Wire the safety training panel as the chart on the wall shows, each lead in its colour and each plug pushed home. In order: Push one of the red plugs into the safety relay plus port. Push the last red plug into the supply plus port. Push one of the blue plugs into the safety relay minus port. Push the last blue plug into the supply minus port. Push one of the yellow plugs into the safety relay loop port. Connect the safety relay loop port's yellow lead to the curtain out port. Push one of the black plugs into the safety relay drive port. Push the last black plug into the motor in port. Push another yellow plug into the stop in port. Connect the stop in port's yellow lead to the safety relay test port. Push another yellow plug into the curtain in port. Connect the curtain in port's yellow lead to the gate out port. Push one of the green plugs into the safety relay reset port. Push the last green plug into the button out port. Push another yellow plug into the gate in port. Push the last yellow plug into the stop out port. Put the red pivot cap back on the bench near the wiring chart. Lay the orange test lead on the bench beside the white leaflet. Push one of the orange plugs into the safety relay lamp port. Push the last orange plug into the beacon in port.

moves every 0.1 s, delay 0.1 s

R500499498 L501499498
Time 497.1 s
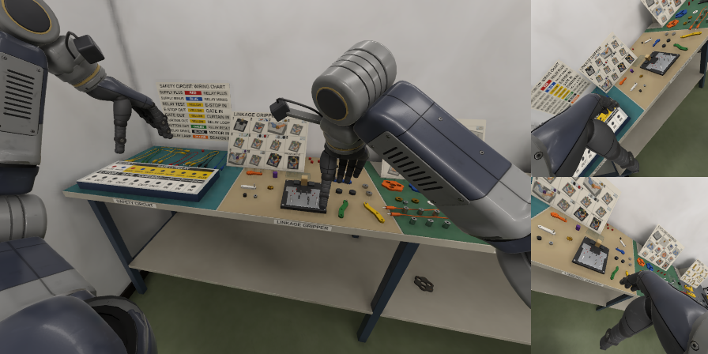C529 R534557337500600500547500588096t515488623i521606624m504606625r487607622l472604602e580546279 L430537359500600500453500412096t515512623i521394624m504394625r487393622l472396602e399552303 E528529

R501498498 L501498498
R501495499e500496500 L500495499e500496501
R501491499e500492500 L500491499e500492500
R500487498e500488500 L501487498e500488500
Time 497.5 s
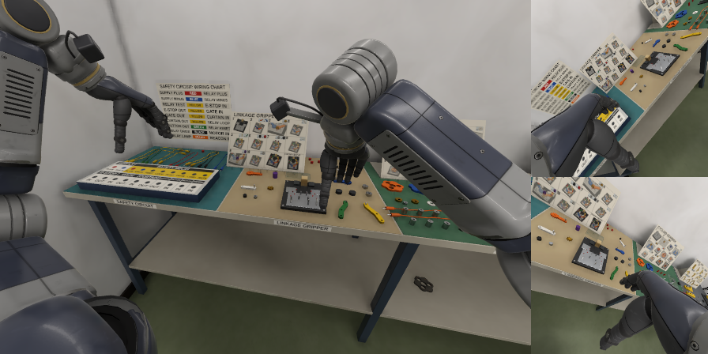C529 R534556338500600500547500588096t515488623i521606624m504606625r487607622l472604602e580546279 L430537359500600500453500412096t515512623i521394624m504394625r487393622l472396602e399552303 E528529

R500483498e500484501 L500483498e500484501
R500499498e500499501 L501499498e500500501
Re499509500 L501508498e500509500
R501504500
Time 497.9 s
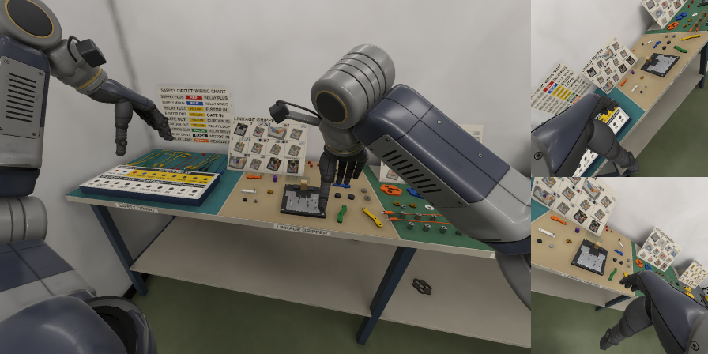C529 R534557337500600500547500588096t515488623i521606624m504606625r487607622l472604602e580546279 L430537359500600500453500412096t515512623i521394624m504394625r487393622l472396602e399552303 E528529

hold
hold
hold
Rm500498500
